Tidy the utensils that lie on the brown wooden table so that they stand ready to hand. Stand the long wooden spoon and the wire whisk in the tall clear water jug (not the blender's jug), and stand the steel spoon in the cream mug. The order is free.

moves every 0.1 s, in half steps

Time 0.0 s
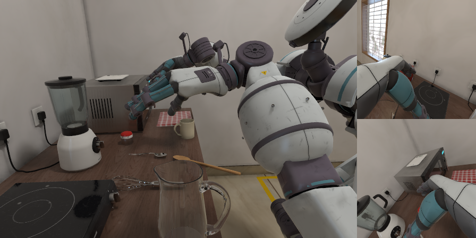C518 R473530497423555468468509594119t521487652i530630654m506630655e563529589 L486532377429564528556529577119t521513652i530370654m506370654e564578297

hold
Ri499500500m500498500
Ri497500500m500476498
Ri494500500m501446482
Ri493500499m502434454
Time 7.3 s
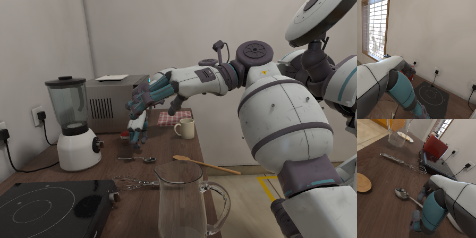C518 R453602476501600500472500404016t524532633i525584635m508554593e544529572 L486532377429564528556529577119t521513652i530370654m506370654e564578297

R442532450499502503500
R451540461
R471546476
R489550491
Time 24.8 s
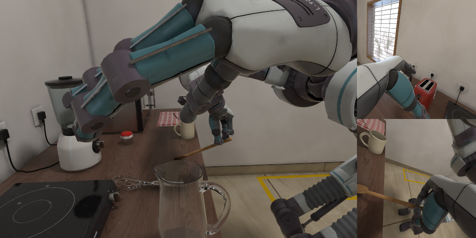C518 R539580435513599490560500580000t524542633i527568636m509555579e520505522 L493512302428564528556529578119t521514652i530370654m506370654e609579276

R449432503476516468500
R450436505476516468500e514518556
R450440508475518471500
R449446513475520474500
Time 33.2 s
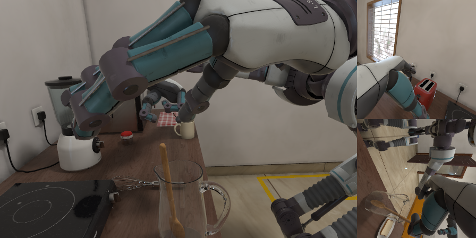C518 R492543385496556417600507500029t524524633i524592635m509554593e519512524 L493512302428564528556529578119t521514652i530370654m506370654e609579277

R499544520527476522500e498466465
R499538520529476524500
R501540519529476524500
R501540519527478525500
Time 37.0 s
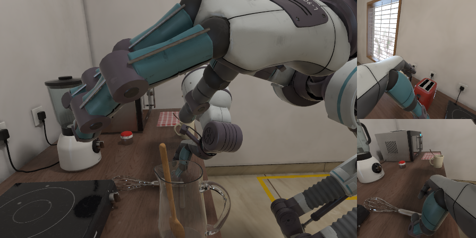C518 R492598416443582500501500600029t524524633i524592635m509554593e518497479 L493512302428564528556529578119t521514652i530370654m506370654e609579276

hold
hold
hold
R500524500e489536502
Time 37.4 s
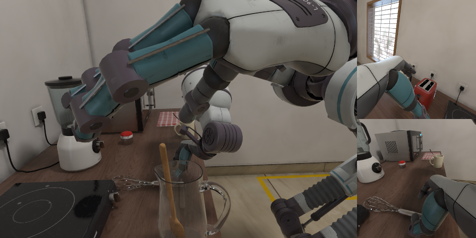C518 R492598416443582500501500600029t524524633i524592635m509554593e518497479 L493512302428564528556529578119t521514652i530370654m506370654e609579276

R497548499500502500500e484556501
R497568499e480576499
R496564498e487562495
R500554500e489556498
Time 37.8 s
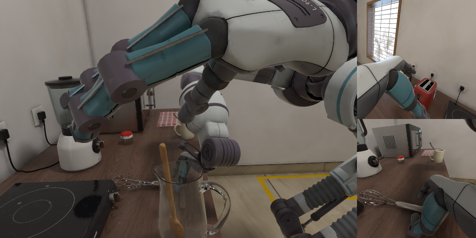C518 R492611416443582501502500600029t524524633i524592635m509554593e515509479 L493513302428564528556529578119t521514652i530370654m506370654e609579276

R503536501e492542503
R503518501e495528506
R500516500
hold
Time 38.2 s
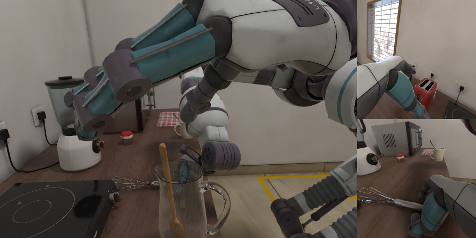C518 R492613416444583501501500600028t524524633i524592635m509554589e514514480 L494512302428564528556529578119t521514652i530370654m506370654e609579276

hold
Rm499501505
Rt500501500i500498500m499501506
R497508499t500504500i501495500m500500505
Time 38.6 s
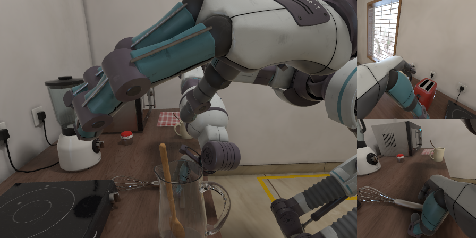C518 R492613416444583501501500600027t524525633i525591635m508554589e514514480 L494512302428564528556529578119t521514652i530370654m506370654e609579276

R497502499
Rt500505500i500495500m500500504
R497504499i500495500
R497504499501500502500t500503500i500495500
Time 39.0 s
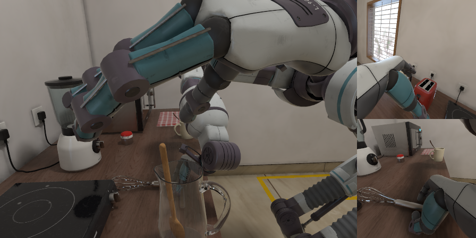C518 R492612416443582501501500600019t524530633i525585635m509554591e514514480 L493512302428564528556529578119t521514652i530370654m506370654e609579276

Rt500502500i501495500
Rt500503500i501495500
Rt500503500i501495500
Rt500503500i500495500
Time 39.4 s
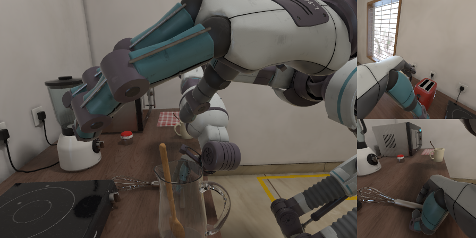C518 R492612416443582501501499600012t524534633i527578635m509554591e514514480 L493512302428564528556529578119t521514652i530370654m506370654e609579276

Rt500504500i500495500
Ri501495500
Rt500504500i500501500
Rt500504500i500501500
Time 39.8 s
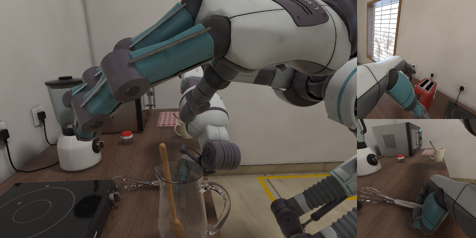C518 R492612416443582501501499600007t524537633i527576636m509554591e514514480 L493512302428564528556529578119t521514652i530370654m506370654e609579276

Rt500504500
Rt500504500
Rt500504500
R497492502499500496500t500500499i500498499
R495478503499498488500t500502498i500496498m500501500
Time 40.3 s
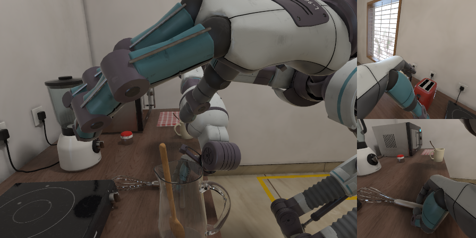C518 R492612416444583501501499600004t524541634i527577636m509554591e514514481 L493512302428564528556529578119t521514652i530370654m506370654e609579276

R494456509500496478500t500504497i501494497m500499496
R493438512500494471500t500503499i501496499
R489426520501492466500t500502500i500498500m500500496
R484422526501488463500t500498502i500502502m500501504
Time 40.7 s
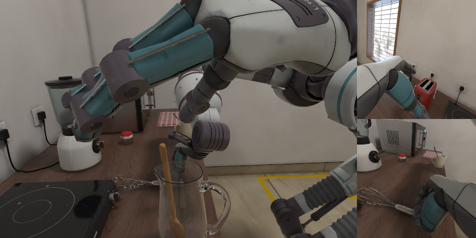C518 R492601418460592499497500600000t524544632i527571634m509553588e515507490 L493512302428564528556529578119t521514652i530370654m506370654e609579276

R478424532503484462500t500502501i500498501
R475428534504480463500t500504501i500497501
R472434536505478465500t500505500i500496500
R469436536506476467500t500504500i501496500
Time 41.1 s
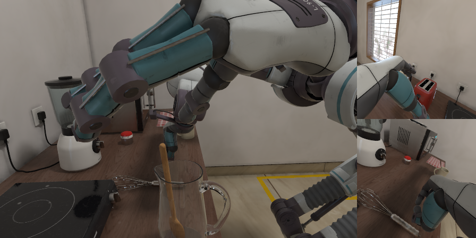C518 R488587424485599498484499599000t524547633i527569635m509554593e518499502 L493512302428564528556529578119t521514652i530370654m506370654e609579276

R464442536507474468500t500504500i501496500
R462448533509472470500t500499500i499500500e514466524
R459452533511472473500t500502499i500498499m500500499e520446508
R458454531511470473500t501504498i501496498m500500496e521444498
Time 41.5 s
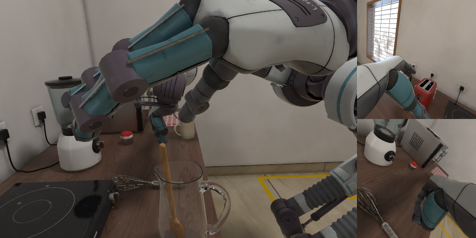C518 R482576432507600503466499594000t524549633i528567635m509554593e521492507 L493512302428564528556529578119t521514652i530370654m506370654e609579276

R456456525512470475500t501506497i501494497
R455462519511468478500i501495498m500500496
R452466516514468481500m500500496
R452468516514466481500m500500496
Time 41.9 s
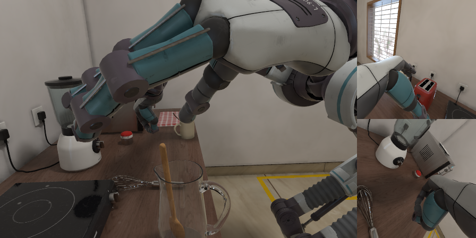C518 R473568437521597514446499584000t525550633i528565635m509554587e522487506 L493512302428564528556529578119t521514652i530370654m506370654e609579276

R456468510515466483500m500500496
R457472505515466483500m500500496
R459476497517464486500m500500496 L500500500
R460480491517464489500m500500496
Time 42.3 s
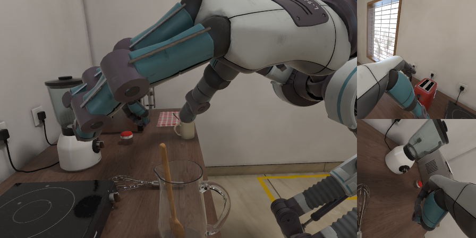C518 R465562439529591530428499570000t525550633i528565635m509555582e522486501 L493512302428564528556529578119t521514652i530370654m506370654e609579276

R464482486517464489500m500501497
R465482485517464489500m500501498
R465482485518464490500
R467482484519464492500
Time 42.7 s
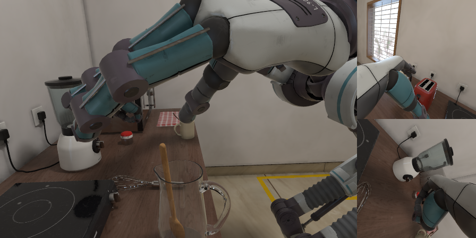C518 R458558437527585545415499552000t525550633i528565635m509556579e523484494 L493512302428564528556529578119t521514652i530370654m506370654e609579276

R473486478517462493500e502496474
R482490471517462496500e501498477
R487492467518462498500
R492492467518462498500
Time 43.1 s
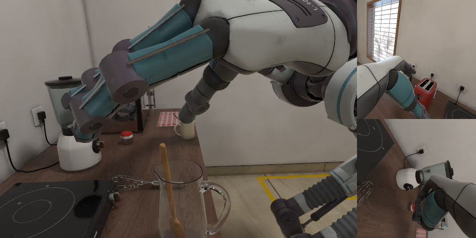C518 R452555433516576563403499526000t525550633i528565635m509556579e523483489 L493513302428564528556529578119t521514652i530370654m506370654e609579276

R492492467518462498500
R492492467516462499500
R495486465516462499500
R502476464514462500500e507486503
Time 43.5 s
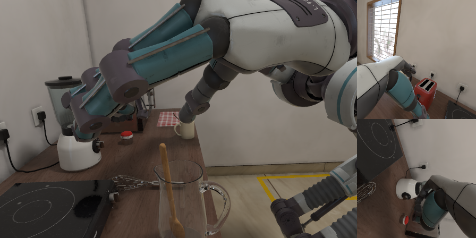C518 R450553426499567574400499500000t525550633i528565635m509556579e525480485 L493512302428564528556529578119t521514652i530370654m506370654e609579276

R513456462510460500500e506484520
R522440461506460501500e503490537
R528426459504460502500e502494545
R531420460504460502500e502496549
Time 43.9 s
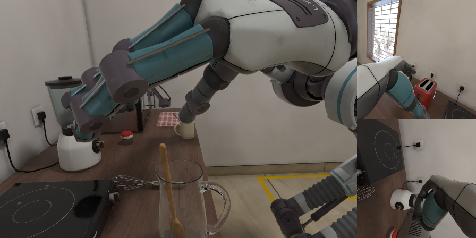C518 R453541418478563575404499472000t525550633i528565635m509556579e525478490 L493512302428564528556529578119t521514652i530370654m506370654e609579276

R532416459504458502500e508486543
R532416459504458502500e505494543
R532414459502460503500e506492537
R532416461502460503500
